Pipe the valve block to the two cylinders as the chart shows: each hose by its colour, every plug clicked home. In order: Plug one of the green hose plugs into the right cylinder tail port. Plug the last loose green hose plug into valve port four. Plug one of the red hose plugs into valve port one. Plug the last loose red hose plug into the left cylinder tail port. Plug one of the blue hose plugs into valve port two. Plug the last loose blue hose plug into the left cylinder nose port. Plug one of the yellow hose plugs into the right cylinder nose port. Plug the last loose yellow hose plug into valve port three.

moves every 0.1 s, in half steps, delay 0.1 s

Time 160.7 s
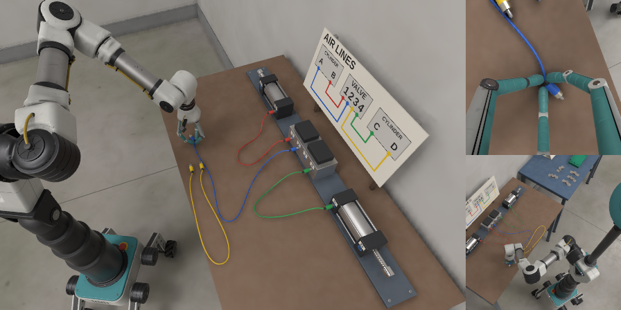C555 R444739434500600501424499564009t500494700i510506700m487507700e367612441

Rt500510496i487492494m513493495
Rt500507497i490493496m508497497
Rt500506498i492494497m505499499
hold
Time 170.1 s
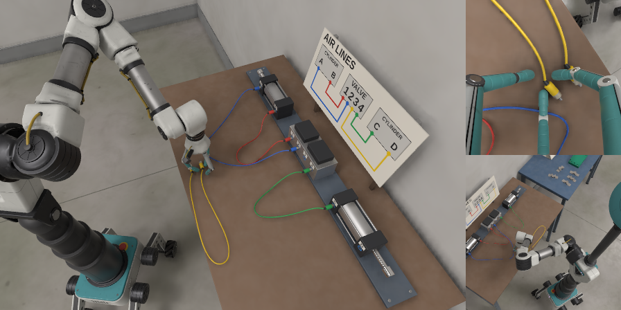C555 R453738401500600501436499577030t500478699i519511700m482511700e391608440

hold
Rt500502499i498498499m503498499
R499500498t500506499i492495498m508495498
R500500500t500504500i496497500m504498500
Rt500503501i497499501m503498501
Rt500503501i498499501m502499501
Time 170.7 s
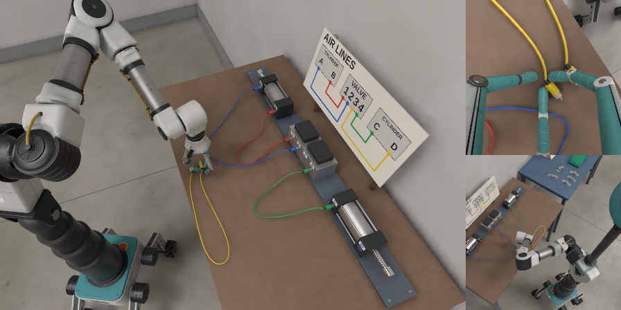C555 R453739401500600501436499577019t500483699i514508699m487507699e391608440

Rt500504500i496498500m504498500
Rt500505500i496497500m505498500
Rt500505500i496498500m505498500
Rt500505500i495498500m500500499
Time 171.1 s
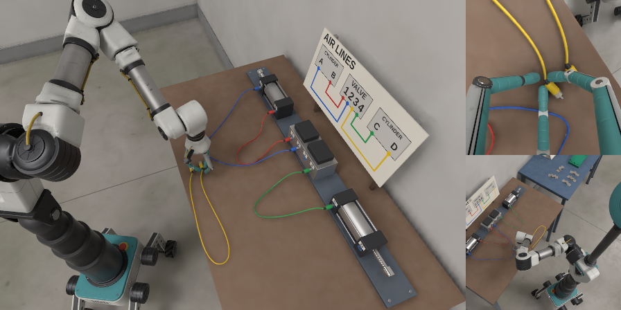C555 R453739401500600501436499577012t500488699i512506700m489506700e391608440

Rt500505500i498500499m500501499
Rt500505500
Rt500505500m501500500
Rt500501500
